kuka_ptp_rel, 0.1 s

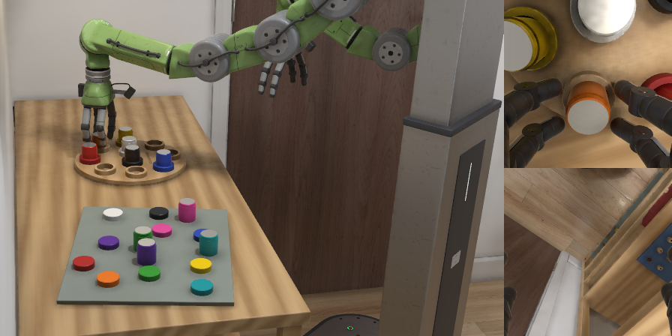R joints -17 -37 90 65 105 165 32, 410 -97 140, 0 0 -100, 0 100 0, 126, tips 18 -74 147, 18 74 147, -18 74 147, -18 -74 147. L joints 15 46 7 43 139 120 64, 649 348 47, 0 0 -100, -49 87 0, 41, tips 18 28 146, 18 -29 146, -18 -28 146, -18 28 146. Torso joints 679. Base. Camera -798 1706 802, 54 -75 -39, -80 -60 5

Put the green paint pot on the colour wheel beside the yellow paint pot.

L: PTP_REL {A1 0.03, A2 -0.14, A3 1.28, A4 0.32, A5 -1.40, A6 2.32, A7 -1.42}
L: GRIP(39.8)
